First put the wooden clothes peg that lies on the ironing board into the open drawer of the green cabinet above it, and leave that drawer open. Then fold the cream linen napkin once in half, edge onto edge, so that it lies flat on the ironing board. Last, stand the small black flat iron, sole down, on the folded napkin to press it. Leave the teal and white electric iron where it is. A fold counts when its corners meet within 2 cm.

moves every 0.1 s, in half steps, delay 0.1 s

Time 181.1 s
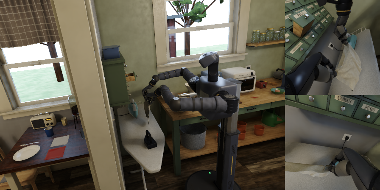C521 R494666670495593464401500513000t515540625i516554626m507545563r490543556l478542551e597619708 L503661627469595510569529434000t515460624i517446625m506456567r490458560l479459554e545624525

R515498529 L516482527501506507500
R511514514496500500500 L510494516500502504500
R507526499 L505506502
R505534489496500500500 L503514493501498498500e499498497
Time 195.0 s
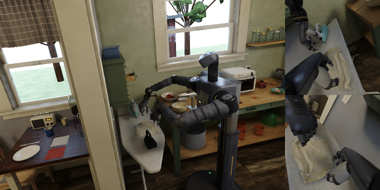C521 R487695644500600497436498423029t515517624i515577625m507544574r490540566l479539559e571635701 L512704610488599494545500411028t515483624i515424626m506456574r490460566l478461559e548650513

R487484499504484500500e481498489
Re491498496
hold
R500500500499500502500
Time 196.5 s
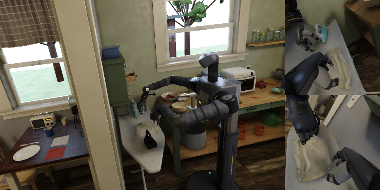C521 R485693644500600499443500418029t515517624i515577625m507544574r490540566l479539559e567635699 L512704609487599494547501412028t515483624i515424626m506456574r490460566l478461559e548650513

R501524503492520494500 L482504487501466498500
R501526503493520492500 L480504486500464500500
R499526502491520491500 L480504486500464500500
R499526502490520493500 L481504485500464500500
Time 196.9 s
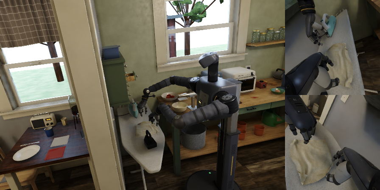C521 R485698644505600493433498426029t515517624i515577625m507544574r490540566l479539559e568636699 L508704607490599492567500425028t515483624i515424626m506456574r490460566l478461559e548652514

R501528503491520491500 L481504485500466500500e501500513
R501526503491520491500 L480504486500466500500e502498516
R499526502492522494500 L478506486500464500500
R499528502492522494500 L478512486500464500500
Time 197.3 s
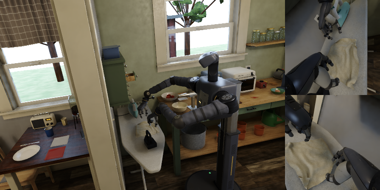C521 R485704645509598485422498437029t515517624i515577625m507544574r490540566l479539559e568637699 L504705603493599490584500445028t515483624i515424626m506456574r490460566l478461559e549653517

R501528503491520491500 L478516486500464500500
R501528503491520491500 L478520486500466500500
R501526503493520492500 L474526484500466500500
R500526500492520494500 L474528484498464499500
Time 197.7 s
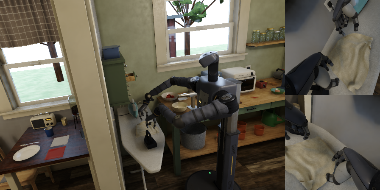C521 R485710645512596476413499450029t515517624i515577625m507544574r490540566l479539559e568638699 L499709600496599489595500470028t515483624i515424626m506456574r490460566l478461559e550655521

R500524500492518494500 L476528485498466499500
R501518503494514495500 L481524489500472500500
R501510503497510497500 L484518491500480500500
R500504500498504499500 L492508494500488500500
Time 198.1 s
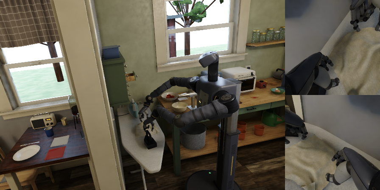C521 R485715645513594469407500462029t515517624i515577625m507544574r490540566l479539559e568640699 L494715597500599488600499494028t515483624i515424626m506456574r490460566l478461559e552658527

L497502497499496502500
R501500498500500500500
hold
hold
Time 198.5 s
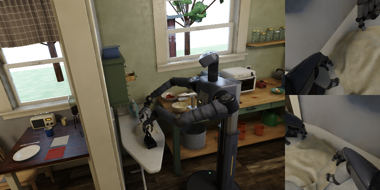C521 R485716645513594468407500464029t515517624i515577625m507544574r490540566l479539559e568640699 L492716596500599488600499499028t515483624i515424626m506456574r490460566l478461559e552658529

hold
hold
L500498500
hold
L499498502
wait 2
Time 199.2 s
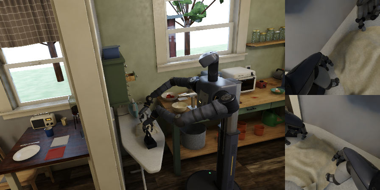C521 R485716645513594468407501464029t515517624i515577625m507544574r490540566l479539559e568640699 L492716597500599488600500499028t515483624i515424626m506456574r490460566l478461559e552658529

hold
R499508502 L501506498
R500514504 L501514498e499500502
R499518506 L500518500
R499518506 L500516500
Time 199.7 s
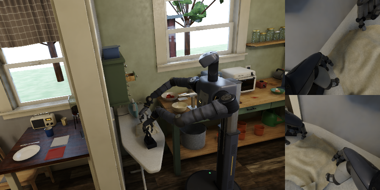C521 R485718646513594468407501464029t515517624i515577625m507544574r490540566l479539559e568640698 L492718597500599488600500499028t515483624i515424626m506456574r490460566l478461559e552658529

R500518504 L500518500
R498518504 L501518498
R498518505 L503516499
R498516504 L501514498
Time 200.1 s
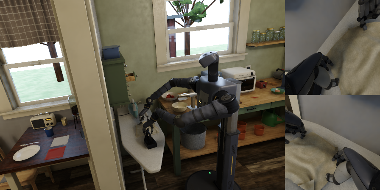C521 R485722647513594468407501464029t515517624i515577625m507544574r490540566l479539559e567642698 L492721597500599488600500499028t515483624i515424626m506456574r490460566l478461559e553660530

R500512504 L500510500
Rt500501500
L498508499
Rt499501501
hold
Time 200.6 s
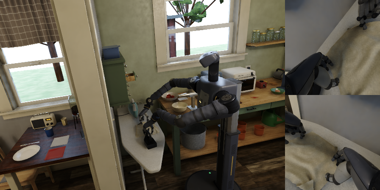C521 R484722647512594468407500464028t516517624i516576625m507544574r490540566l479539559e567643697 L493722597499599488600500499028t515483624i515423625m506456574r490460566l478461559e553660531

Rt499504500i500497500 Lt500496500i500504500
R502512501t499505500i500496500 Lt500495500i500505500
hold
Ri500496500 Lt500496500i500506500
Rt499506500i500495500 Lt500496500
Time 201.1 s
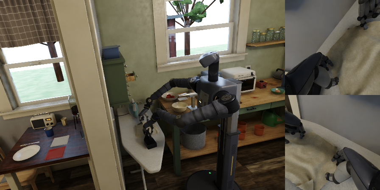C521 R484722648512594468407500464027t517518625i515574625m507544574r490540566l479539559e567643697 L493722597499599488600501498024t515479624i515424626m506456574r490460566l478461559e553660531

Lt500496500i500507500
Rt498507500 Lt500496500
Rt498507499i499495500 Lt501499500i501505499
Rt498507499 Lt501496499i502508498m500500499l501500500
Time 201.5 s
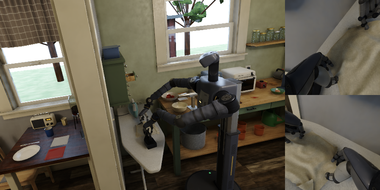C521 R485722648513594468407500464024t517519625i515571625m507544574r490540566l479539559e567643697 L492722597499599488600501498019t515476624i514426626m506456574r490460566l478461559e553660531

Ri500497500 Lt501491498i502513497m500500497r500500497l501499498
Rt499509498i501493498m500500498r500500498l500500499 Lt501490498i501511498
Rt500512498i502490498m500500497r500500497l501500497 Lm500500497r500500497l501500497
Rm500500497 Li500503500m500500497r500500497l501500498
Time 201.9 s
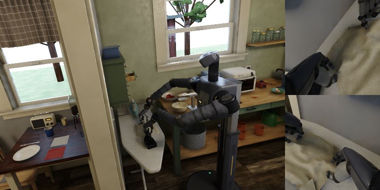C521 R484722648512594468407500464016t516525624i516566625m507544573r490540565l478539559e567643697 L493722597500599488600500499007t515469623i516438623m506456571r490460563l479460557e553660531

Rm500500497r500500497l501501497 Lt501496500i500503500m500500497l500500498
Rt499506498i500497499m500500497r500500497l501501497 Lm500500497r500500497l500500498
Rt498503499i499500500m500500497 Lt500499500i500501500m500500497r500500497l500500498
Rt498501500i499502501m500500497r500500497l500500498 L498506499i500499501m500500497l500499498
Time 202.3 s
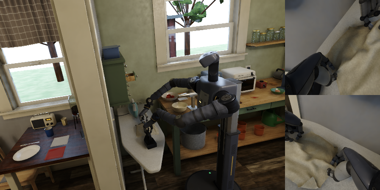C521 R485722648513594468407501464004t518533623i517559623m507544569r490540561l479540555e567643697 L493722597500599488600500499002t515466623i516441623m506456567r490460560l479460555e553660531

Rt498498501i499504501m500500497r500501498l500501499 Lt500501501m500499499r500499499
Rt498495502i499506502m499500500r500501500l500500501 Lt500502501i499497501m500500501r500499501l500500501
Rt498496502m499499503r500501503l500500503 Lm500500503r500499502
Rt498496501m500499505r500500504 Li499497501m500500504r500500503l501501502
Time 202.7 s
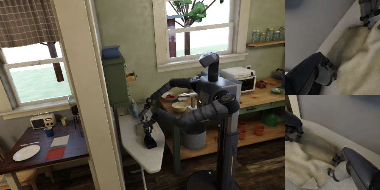C521 R484722647512594468407500464005t517532623i516561624m506544567r490541560l479540554e567643697 L493722597500599488600500499002t515466623i516441624m507456566r490459559l478460554e553660531

Rt498497501i499503501m500500504r500500504l500499503 Ll501500502
Lt500503501m500500503r500500502
Rt498502500i500498500 Lt500498500i500501500l500500501
Rt499506498i501494498m500500498r499500498l500501498 Lt501494499i501505499m500500498r500499498l500500499
Rt499508498i501493498m500500497l501501497 Li501506499l500500498
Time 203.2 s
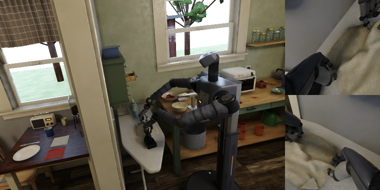C521 R484722647512594468407500464006t517532624i516561625m506544571r491541564l479539558e567643697 L493722597500599488600500499002t515466623i516441624m507456571r490459562l479460556e553660531

Ri501494498m500500497r500500497 Lt501494498m500500497r500500497
Rm500500497r500500497l501501498 Lt501495499i501505499m500500497r500500497l500499498
Rm500500497l500500498 Lt500496499m500500497l500499498
Ri500499500m500500497r500500497l500500498 Lm500500497r499499497l500499498
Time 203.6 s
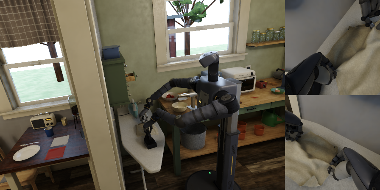C521 R485722648513594468407500464000t518537622i517554622m506544568r490541561l479540555e567643697 L492722597500599488600500499000t516461622i517445624m507456567r490459559l478460554e553660531

Rt498503499m500500497l500500498 Lt500496499i500504499m500500497l500499498
Ri500499500r500501497l500501498 Lm500499498
Rm500501498 Lr500499499
Rl500501499 Lt500496499i501505499
Rt498503500i500499500r500501499l500501499
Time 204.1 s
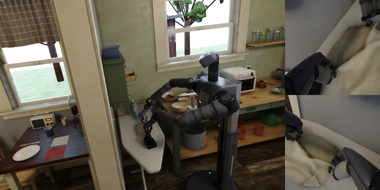C521 R485722648513594468407500464000t518538622i517554623m506544564r490542557l478541552e567643697 L492722597500599488600500499000t516460622i516445624m507455563r490457556l478458551e553660531

hold
Ri500498500m500500499r500501499 Lt500495499i501505498
Rt498504499 Li501506498
Ri500497500
Rt498505499i500497499
Lt500495498
Ri501496499
R500506500 L500506500
R500504500 L500502500
R500498500t498506498 L500496500
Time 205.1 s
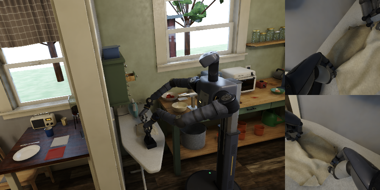C521 R485722648513594468407500464000t518539623i517553624m507545562r490543556l478542551e567643697 L492722597500599488600500499000t516460623i517445624m507455563r490457556l478458551e553660531

R500492500i500495498 L500490500
R502484501i500496498 L503482499
R504478502t499502500i500499500m500500501 L504478500503502499500t500497499i500504499
R507474503t499501500i500500501m500500502r500500502l501499502 L510476502504504500500t500500501i500501500m500500501r500500501
